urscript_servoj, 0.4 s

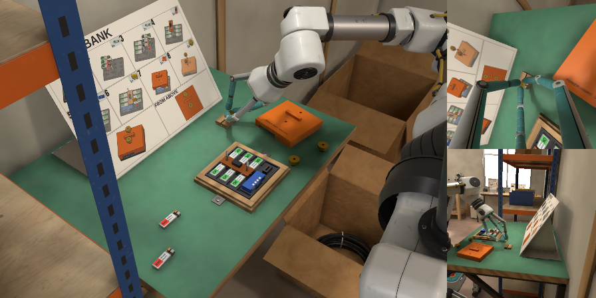R joints 135 84 -113 128 -114 73 64, 570 -357 898, 63 -11 -77, -73 26 -64, 10, tips 0 -8 197, 12 4 198, -12 4 198. Torso joints 202. Camera 94 429 1582, 40 -63 -66, -85 -53 -1
servoj([2.3477, 1.4705, -1.9647, 2.2340, -1.9910, 1.2737, 1.1200])
rq_move(241)
set_thumb([0.000, -0.008, 0.197])
set_index([0.012, 0.004, 0.198])
set_middle([-0.012, 0.004, 0.198])
set_torso([0.202])

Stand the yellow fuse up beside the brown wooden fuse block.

servoj([2.3013, 1.5922, -1.9817, 2.3856, -2.2853, 1.1387, 1.1149])
rq_move(255)
set_index([0.005, 0.002, 0.196])
set_middle([-0.005, 0.003, 0.196])
